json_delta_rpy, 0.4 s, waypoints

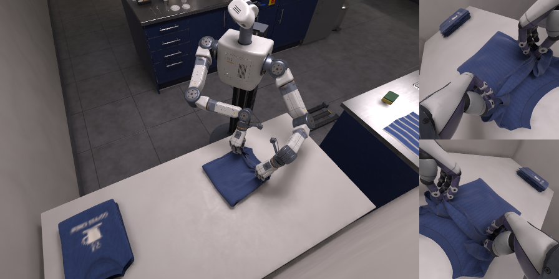R 463 204 70, -4 22 -98, 98 -17 -8, 1, tips 16 41 122, 20 57 125, 4 58 125, -13 54 122, -27 55 109. L 540 360 70, -22 1 -98, -71 68 17, 0, tips 16 -41 123, 22 -56 126, 4 -55 125, -12 -50 122, -27 -52 110. Base. Camera 1190 385 1183, -52 -28 -81, -47 88 0

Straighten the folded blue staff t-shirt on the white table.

{"right": {"position": {"x": 0.3, "y": -0.8, "z": 2.0}, "rotation": {"roll": 0.2, "pitch": 0.7, "yaw": 0.5}, "grip": 0.00, "thumb": {"thumb_x": 0.3, "thumb_y": 6.9, "thumb_z": -2.2}, "index": {"index_x": -0.2, "index_y": -6.3, "index_z": -2.1}, "middle": {"middle_x": 0.2, "middle_y": -2.1, "middle_z": -1.0}, "ring": {"ring_x": 0.0, "ring_y": 0.4, "ring_z": 0.0}, "little": {"little_x": 0.1, "little_y": 0.0, "little_z": 0.0}}, "left": {"position": {"x": -3.6, "y": 2.4, "z": -0.1}, "rotation": {"roll": 0.0, "pitch": 0.1, "yaw": 0.0}, "thumb": {"thumb_x": 0.6, "thumb_y": -11.3, "thumb_z": -4.2}, "index": {"index_x": -1.8, "index_y": 8.4, "index_z": -3.5}, "middle": {"middle_x": 0.2, "middle_y": 3.6, "middle_z": -1.7}, "ring": {"ring_x": 0.0, "ring_y": -0.6, "ring_z": 0.0}, "little": {"little_x": 0.1, "little_y": 0.0, "little_z": 0.0}}, "base": {"forward": -0.2, "left": -0.1, "turn_left": 0.0}}
